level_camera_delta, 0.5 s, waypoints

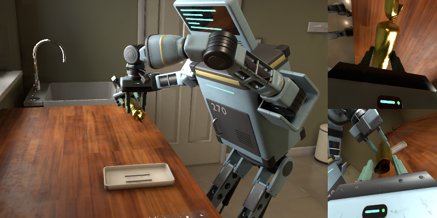R -124 346 1242, 26 0 -96, -89 38 -24, 54. L -94 344 1129, -1 100 0, -97 -1 -26, 45. Camera 495, 1 29 96, 100 -4 0

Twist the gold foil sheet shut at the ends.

R501500500500500500488 L500499500500500500495
